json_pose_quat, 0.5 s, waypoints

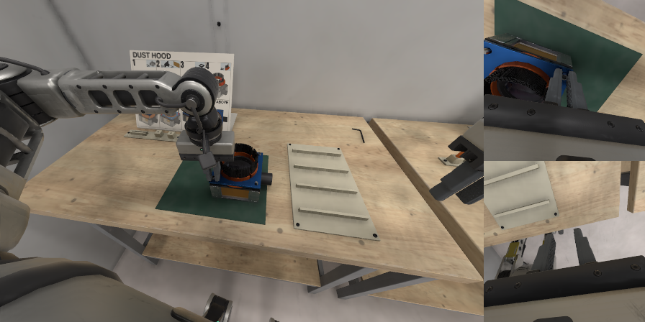R 363 -262 179, 0 0 -100, 14 -99 0, 30. L 346 173 88, 0 0 -100, -28 96 0, 9. Base. Head 17 45. Camera 117 25 402, 67 21 -71, 30 -95 0
{"right": {"position": [0.363, -0.262, 0.179], "rotation": [0.000, -0.998, -0.070, 0.000], "gripper": 0.030}, "left": {"position": [0.346, 0.173, 0.088], "rotation": [0.002, 0.140, -0.990, -0.002], "gripper": 0.009}, "base": [0.000, 0.000, 0.000], "head": [0.305, 0.785]}

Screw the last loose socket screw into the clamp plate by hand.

{"right": {"position": [0.363, -0.263, 0.179]}, "left": {"position": [0.347, 0.172, 0.087], "rotation": [0.000, -0.416, -0.909, 0.000], "gripper": 0.008}}
